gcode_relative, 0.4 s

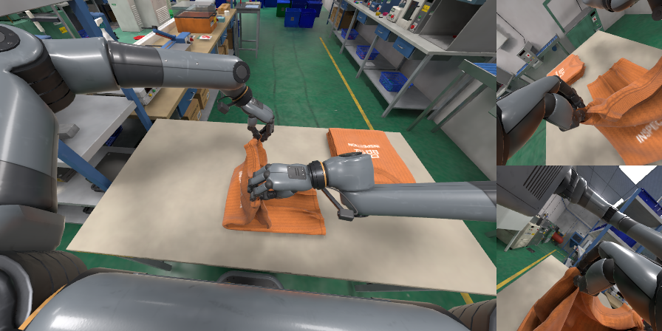R 325 -1 228, -3 58 -81, -6 81 58, 0, tips 17 43 121, 25 58 125, 6 59 125, -13 51 121. L 560 4 217, -1 0 -100, -1 100 0, 0, tips 17 -43 121, 24 -57 124, 6 -54 124, -13 -51 121. Base. Head 5 52. Camera 125 7 612, 61 5 -79, 9 -100 0

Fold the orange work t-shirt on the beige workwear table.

T1 G91 G1 X1.3 Y-58.3 Z-38.3 A-0.1 B0.3 C-2.0 S0.0
T2 G91 G1 X-0.9 Y-54.9 Z-38.0
